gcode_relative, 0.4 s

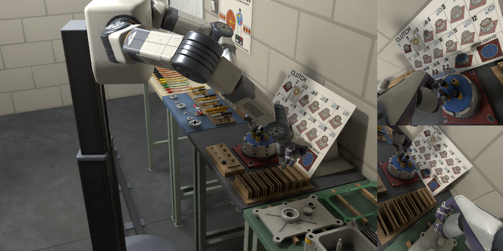R 566 -296 1022, 0 0 -100, 71 70 0, 10, tips 15 34 124, 23 59 125, 6 59 126, -10 40 66, -21 39 59. L 506 29 976, -1 0 -100, -78 -63 1, 0, tips 18 -36 124, 16 -58 126, 6 -44 70, -10 -40 61, -21 -40 55. Base. Camera 290 -1413 1746, -2 89 -46, 100 1 -2

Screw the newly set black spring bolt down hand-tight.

T2 G91 G1 X0.0 Y-0.5 Z0.1 A-0.2 B-0.1 C-22.8 S0.5
T2 M100 (thumb) -1.1 0.8 0.2
T2 M100 (middle) 0.1 -0.3 -4.2
T2 M100 (ring) 0.2 -0.8 -4.2
T2 M100 (little) -1.2 -1.4 -1.9
